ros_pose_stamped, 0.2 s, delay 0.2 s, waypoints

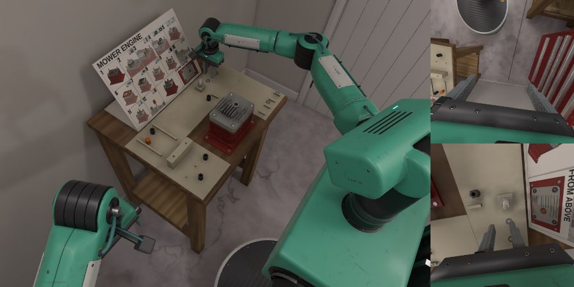R 724 -456 67, -1 1 -100, 100 0 -1, 30. L 420 298 329, 0 0 -100, 0 100 0, 110. Base. Camera 181 337 971, 29 -47 -83, -82 -58 4
right_pose: {position: {x: 0.7237, y: -0.4559, z: 0.0672}, orientation: {x: -0.706, y: -0.708, z: 0.001, w: 0.007}}
right_gripper: {position: 0.0297}
left_pose: {position: {x: 0.4203, y: 0.2978, z: 0.3293}, orientation: {x: 0.000, y: -1.000, z: -0.001, w: 0.001}}
left_gripper: {position: 0.1100}
base: {forward: 0.0000, left: 0.0000, turn_left: 0.000}

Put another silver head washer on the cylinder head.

right_pose: {position: {x: 0.7380, y: -0.4728, z: 0.0312}, orientation: {x: -0.708, y: -0.706, z: 0.001, w: 0.000}}
left_pose: {position: {x: 0.4199, y: 0.2981, z: 0.3293}, orientation: {x: 0.000, y: -1.000, z: 0.000, w: 0.000}}
base: {forward: 0.0006, left: 0.0002, turn_left: 0.000}
